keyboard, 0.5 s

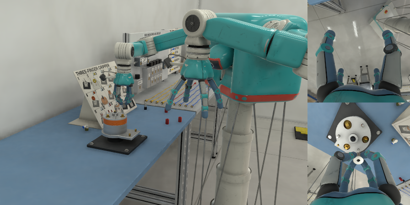R -118 362 1320, -1 100 0, 46 0 89, 17, tips 0 -16 122, 14 0 123, 0 14 123, -15 0 123. L 117 232 826, 0 100 0, -22 0 97, 126, tips 0 73 123, 73 0 123, 0 -73 123, -73 0 123. Base. Camera 536, 1 26 96, 100 -3 0

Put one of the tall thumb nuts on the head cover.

R> a2 f12 s1 l2 x15
